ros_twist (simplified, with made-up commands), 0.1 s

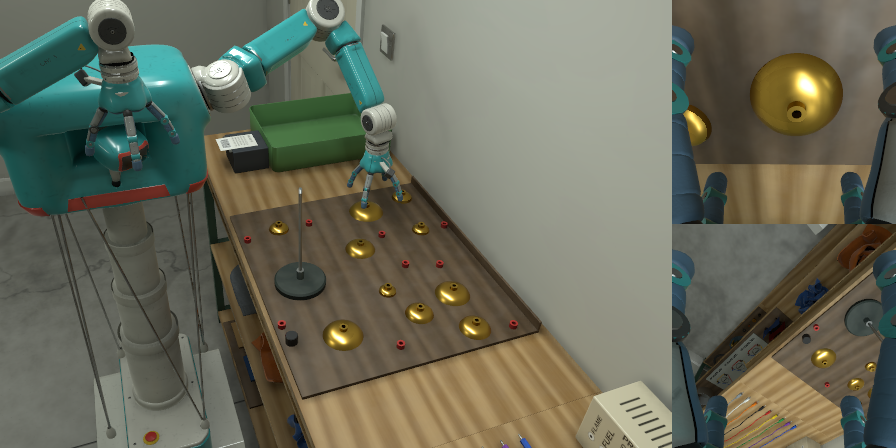R 351 51 456, 0 0 -100, 0 100 0, 126, tips 0 -73 123, 72 0 123, 0 72 123, -72 0 123. L 115 645 93, 0 3 -100, 70 -71 -2, 126, tips 0 73 123, 73 0 123, 0 -73 123, -73 0 123. Base. Camera 1363 46 998, -75 29 -60, 34 94 3

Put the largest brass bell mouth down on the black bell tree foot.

right_twist: {linear: {x: 0.000, y: 0.000, z: 0.000}, angular: {x: 0.00, y: 0.00, z: 0.00}}
right_gripper: {position: 0.126}
right_thumb: {thumb_x: 0.000, thumb_y: 0.000, thumb_z: 0.000}
right_index: {index_x: 0.000, index_y: 0.000, index_z: 0.000}
right_middle: {middle_x: 0.000, middle_y: 0.000, middle_z: 0.000}
right_ring: {ring_x: 0.000, ring_y: 0.000, ring_z: 0.000}
left_twist: {linear: {x: -0.046, y: -0.023, z: -0.054}, angular: {x: -0.08, y: -0.03, z: 0.03}}
left_gripper: {position: 0.126}
left_thumb: {thumb_x: 0.000, thumb_y: 0.000, thumb_z: 0.000}
left_index: {index_x: 0.000, index_y: 0.000, index_z: 0.000}
left_middle: {middle_x: 0.000, middle_y: 0.000, middle_z: 0.000}
left_ring: {ring_x: 0.000, ring_y: 0.000, ring_z: 0.000}
cmd_vel: {linear: {x: 0.000, y: 0.000}, angular: {z: 0.00}}
